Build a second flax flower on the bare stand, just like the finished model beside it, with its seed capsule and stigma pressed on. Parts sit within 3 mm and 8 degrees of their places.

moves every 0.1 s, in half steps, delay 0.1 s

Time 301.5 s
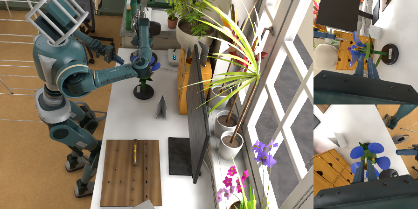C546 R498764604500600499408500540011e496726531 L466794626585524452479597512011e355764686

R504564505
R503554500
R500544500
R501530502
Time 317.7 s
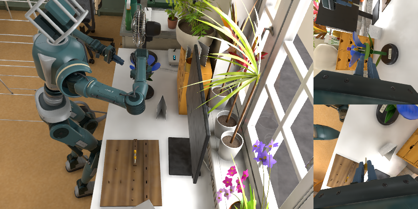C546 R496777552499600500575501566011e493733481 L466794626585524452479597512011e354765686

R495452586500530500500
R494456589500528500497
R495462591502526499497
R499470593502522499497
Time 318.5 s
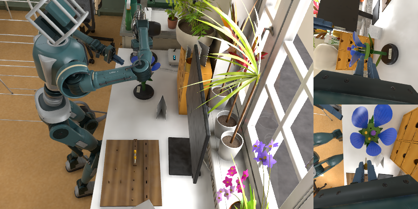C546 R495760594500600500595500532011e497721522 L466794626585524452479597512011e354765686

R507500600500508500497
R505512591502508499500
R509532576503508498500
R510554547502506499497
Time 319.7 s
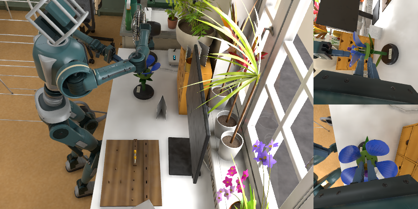C546 R498783620500600500598500522011e491731547 L466794626585524452479597512011e354765686

hold
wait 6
R500500500500500500497
R500502500500500500497
R500504503500500500497
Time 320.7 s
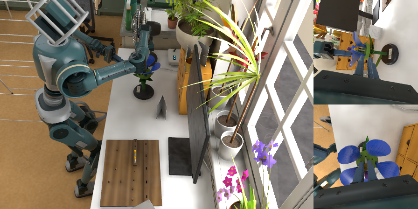C546 R498784620500600500598500522011e491732547 L466794626585524452479597512011e354765686

R500508503500500500497
R500512503500500500497
R500510500500500500497
R500506500500498500497
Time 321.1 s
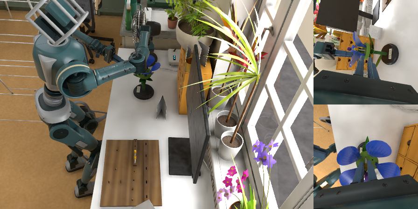C546 R498785621500600500598500522011e491733547 L466794626585524452479597512011e354765686

R500504500500500500497
R500504500500500500497
R500502500500500500497
R500502500500500500497
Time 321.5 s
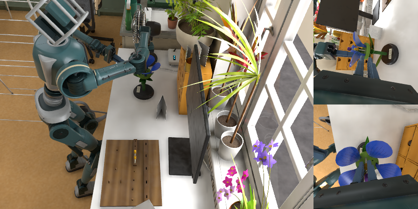C546 R498787621500600500597500522011e491733547 L466794626585524452479597512011e354765686

R500502500500500500497
R499502498500500500497
R497502500500500500497
R500502500500500500497
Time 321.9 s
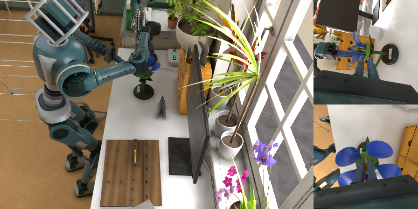C546 R498787621500600500597500522011e491734547 L466794626585524452479597512011e354765686

R500504500
R500506500500500500497
R500508500500500500497
R501508502500500500497
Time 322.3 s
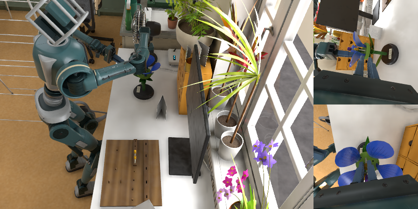C546 R498788621500600500597500522011e491734547 L466794626585524452479597512011e354765686

R501508502500500500497
R500506500500500500497
R500506500500500500497
R501508502500500500497
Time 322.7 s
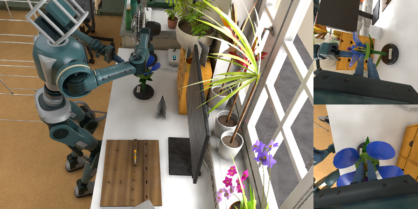C546 R498790621500600500597500523011e491735547 L466794626585524452479597512011e354765686

R501508502500500500497
R500506500500500500497
R500504500500500500497
R500504500500500500497
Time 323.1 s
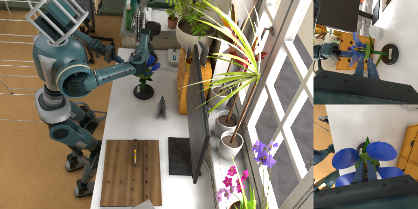C546 R498791621500600500597500522011e491735547 L466794626585524452479597512011e354765686

R500500500500500500497
R500500500500500500497
hold
hold
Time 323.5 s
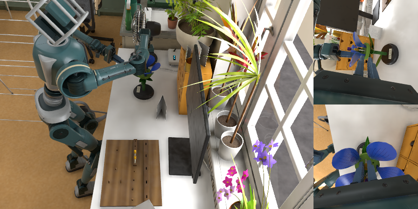C546 R498791621500600500597500522011e491735547 L466794626585524452479597512011e354765686

hold
hold
hold
hold
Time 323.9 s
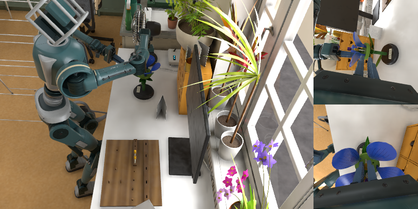C546 R498791621500600500597500522011e491735547 L466794626585524452479597512011e354765686

R500500500500500500515
R500500500500500500511
hold
hold
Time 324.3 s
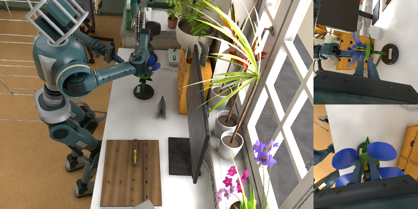C546 R498791621500600500597500522022e491735547 L466794626585524452479597512011e354765686

hold
hold
hold
R500494500
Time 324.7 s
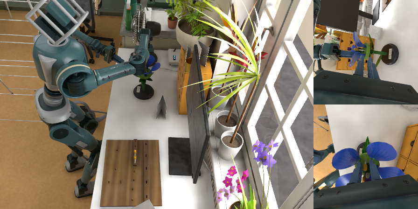C546 R498791621500600500597500522022e491735547 L466794626585524452479597512011e354765686

R500486500
R500476500
R500466500
R499454498
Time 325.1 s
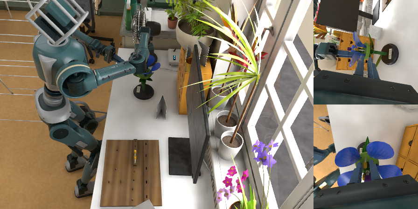C546 R498788621500600500597500522022e491734547 L466794626585524452479597512011e354765686

R499442496
R499432488500502500500
R498432477
R498458447500506500500
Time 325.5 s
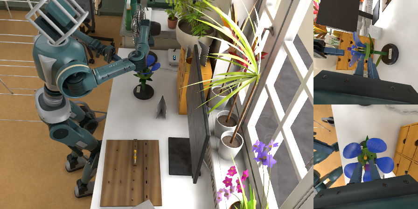C546 R498776620500600500598500522022e491728546 L466794626585524452479597512011e354765686

R498488417500510500500
R500504403500512500500
R499508406498512501500
R497508405498512501500
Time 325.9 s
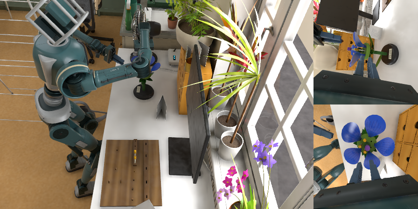C546 R497771601501600501599499515022e496725530 L466794626584524452479597512011e354765686

R495506404500512503500
R495506404500510503500
R497512405498510501500
R498520404498512501500
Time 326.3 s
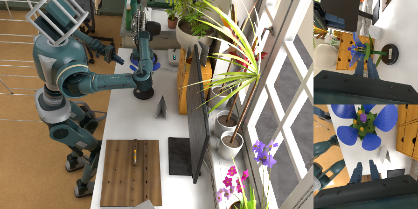C546 R496772581500600501600500506022e499727510 L466794626584524452479597512011e354765686

R499528406498512501500
R498534407500512500500
R496534408500512500500
R496532408498512501500e465512409
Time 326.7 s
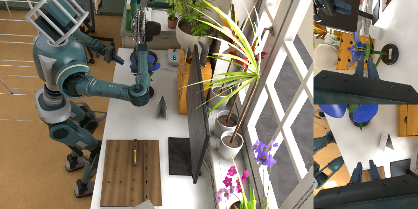C546 R496778560500600501600500497022e495731489 L466794626584524452479597512011e354765686

R498532407498512501500
R497530410500512500500
R494530412498512501500
R495528414498512501500
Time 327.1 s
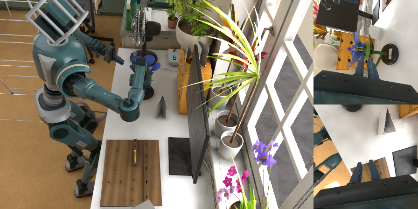C546 R495785540500600501599500488022e486734469 L466794626584524452479597512011e354764686

R497530412500512500500
R496534408500512500500
R497536405497512500500
R496534408497510500500
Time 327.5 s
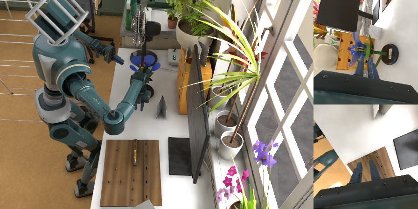C546 R494792520500600501598500479022e471737452 L466794626584524452479597512011e354764686

R496532408500510500500
R495530409500512500500e415506456
R493530410500512500500
R495530409500512500500
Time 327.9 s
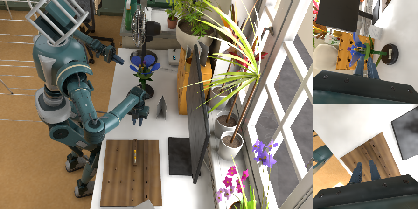C546 R492799500500600500596500471022e452738441 L466794626584524452479597512011e354765686

R497532412500512500500e430496480
R496546428499510498500
R496558448499508498500
R500564473
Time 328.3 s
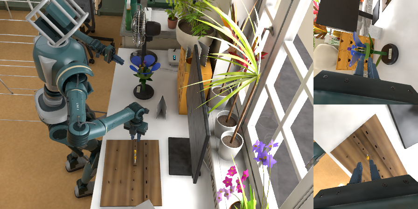C546 R491808483500600501593500463022e437738436 L466794626585524452479597512011e354765687

R504562492
R504554499
R500540500
R498524501
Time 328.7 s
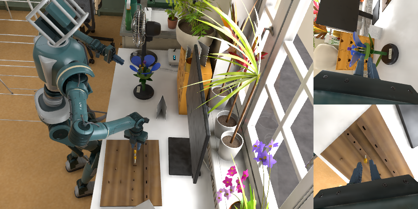C546 R492821481500600500593500462022e439737437 L466794626585524452479597512011e354765687

R501514502500500500500
R500508500
hold
hold
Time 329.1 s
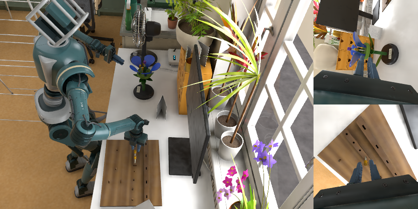C546 R492824481500600500593500462022e441737437 L466794626585524452479597512011e354765687

hold
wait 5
R500504500
R499510498
R499514498
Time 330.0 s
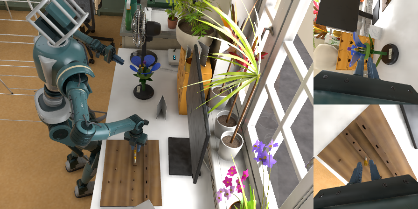C546 R492824481500600500593500462022e441737437 L466794626585524452479597512011e354765687

R498518501
R498520501
R498520501
R500514500
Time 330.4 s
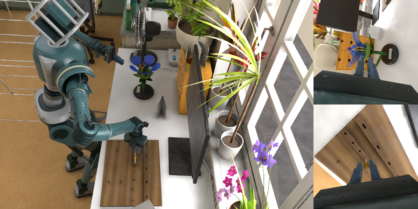C546 R491828481500600500592500462022e443737438 L466794626585524452479597512011e354765687

R500508500
hold
hold
hold
R500500500500500500494
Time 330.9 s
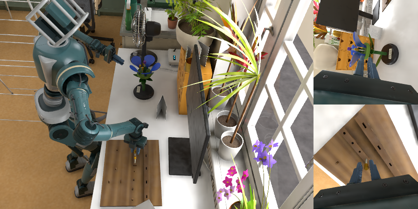C546 R491830481500600500592500462022e444738438 L466794626585524452479597512011e354765687

R498500501
R498500501500500500494
R499500498500500500494
R499500498500500500496
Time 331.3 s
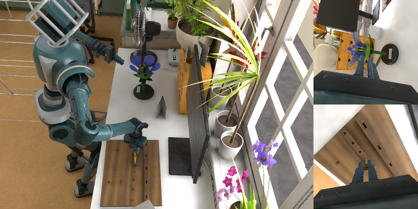C546 R491830481500600500592500462012e444738438 L466794626585524452479597512011e354765687

R500500500500500500497
hold
R498500501500500500497
R500500500500500500497
R500500500500500500497
R500500500500500503497
R500500500501500502497
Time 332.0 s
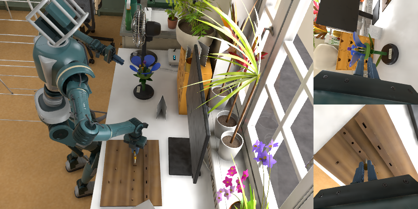C546 R491830481501600500592499462011e444738438 L466794626585524452479597512011e354765687

R498500501500500500497
R498500501500500500497
R500500500500500500497
R499500498500500500497
R499500498500500500497
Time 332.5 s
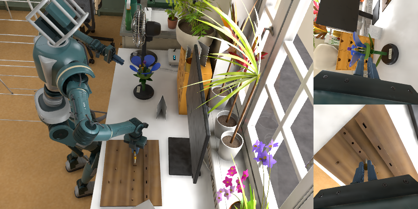C546 R491830481500600500593500462011e444738438 L466794626585524452479597512011e354765687

R500500500500500500497
R500500500500500500497
R500500500498500501497
R500496500498500501497
R500494500500500500497
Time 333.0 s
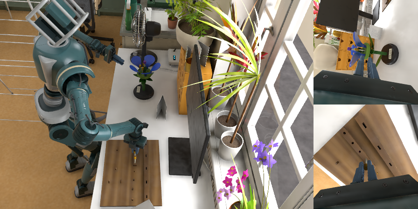C546 R491830481500600500593500462011e444738438 L466794626585524452479597512011e354765687

R500492500500500500497
R500490500501500502497
R500486500501500502497
R500484500500500500497
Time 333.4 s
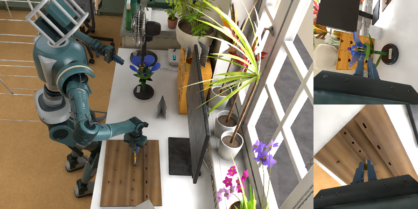C546 R491828481500600500593500462011e443737438 L466794626585524452479597512011e354765687

R501484502500500500497
R501486502
R501488502
R500484500
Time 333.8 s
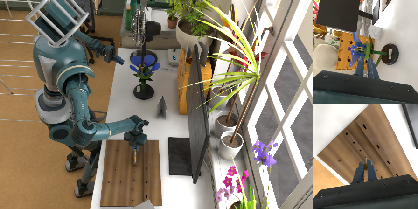C546 R491825481500600500593500462011e442737438 L466794626585524452479597512011e354765687

R499476498500500500497
R498466501499500498497
R499458508500502500497
R504456522500504500497
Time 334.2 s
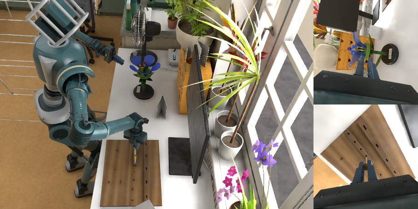C546 R491820481500600500593500462011e439736437 L466794626585524452479597512011e354765687

R508458541500506500497
R509458558500510500497
R507456570500512500497
R509454576500514500497
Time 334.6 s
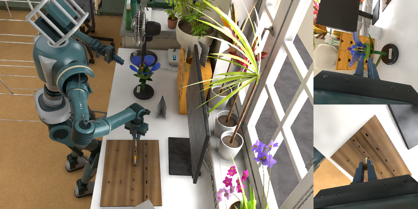C546 R492810490500600500590500457011e443737438 L466794626585524452479597512011e354765687

R510452577501514502497
R510450577501514502497
R510448577500514500497
R511450579500514500497
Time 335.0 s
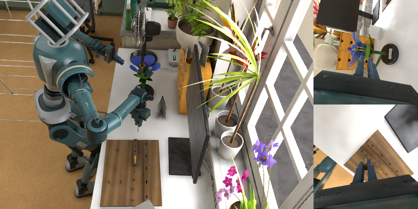C546 R494799506500600500585500448011e456739443 L466794626585524452479597512011e354765686

R514452582500514500497
R513456585500514500497e577492560
R513460585500514500497
R514460589501514502497e571484575
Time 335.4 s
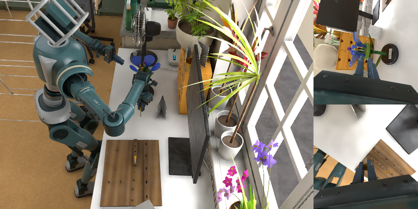C546 R497789524500600500579500439011e473739454 L466794626585524452479597512011e354765686

R517462590501512502497 Le500506503
R518458591502512499497e559480583
R517456587500514500497 Le500506503
R516454588502514499497e542468586
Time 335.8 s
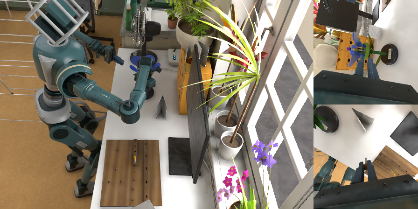C546 R501780544499600500573501432011e488737471 L466794626584524452479597512011e354765686

R510462587500514500497
R511458589500514500497
R512462586500512500497
R512464583502512499497
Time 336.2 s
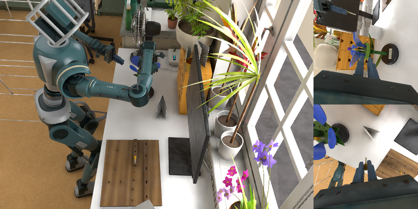C546 R503770564499600500565501424011e496731491 L466794626585524452479597512011e354765686

R512466583502512499497
R511472584500512500497
R510480590500510500497
R509490593500508497497
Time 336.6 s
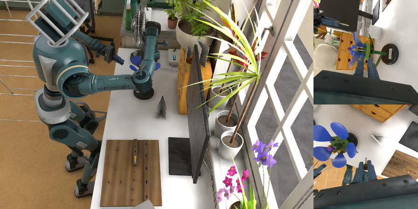C546 R506763582499600500558501418011e498726510 L466794626585524452479597512011e354765686

R507498590500506497497
R506500588502506499497
R504498592502506499497
R502508586502504499497
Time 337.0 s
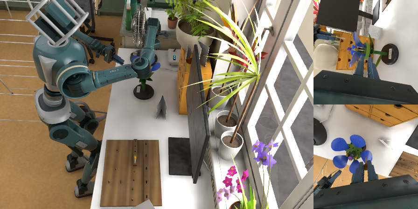C546 R508761602500600500553500415011e496724531 L466794626585524452479597512011e354766686

R497528577502504499497
R494548549500504500497
R492564516500502500497
R490568497502500499497
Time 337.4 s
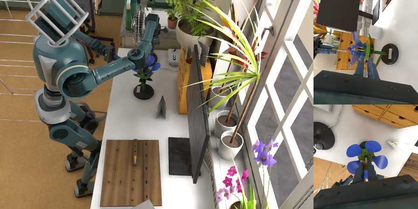C546 R507767618499600500550500413011e490726547 L466794626585524452479597512011e354765686

R492562493502500499497
R495550496500500500497
R497538500500500500497
R498528501500498500497
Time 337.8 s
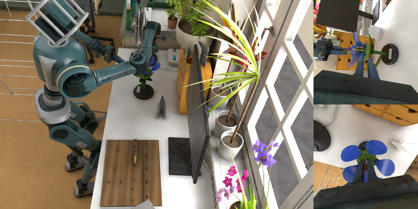C546 R505780618500600500550500413011e492732544 L466794626585524452479597512011e354765686

R500518500500500500497
R500510500500500500497
R500504500500500500497
R500500500500500500497
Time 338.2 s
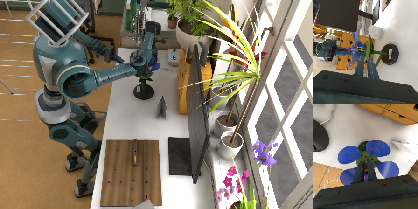C546 R505784618500600500550500413011e493734544 L466794626585524452479597512011e354765686

R500500500500500500497
R500500500500500500497
R500500500500500500497
R500500500500500500497
R500500500500500500497
R500500500500500500497
R500500500500500500497
R500500500500500500497
R498504501500500500497
R497508502500500500497
R497508502500500500497
R500508503500500500497
